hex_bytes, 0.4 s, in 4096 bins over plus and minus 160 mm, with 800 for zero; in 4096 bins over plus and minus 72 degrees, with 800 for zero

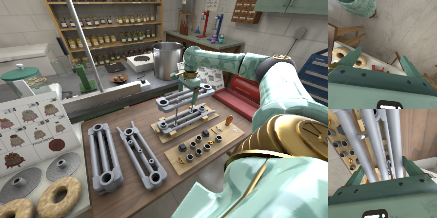R 123 393 560, -1 100 0, -51 0 86, 101. L -434 288 -221, 1 100 0, -69 1 -73, 110. Base. Head -46 40. Camera 577, 0 65 76, 100 0 0

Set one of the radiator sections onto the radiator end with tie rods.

7FD7FFB868038058093A3800800800800800800000800800800800800
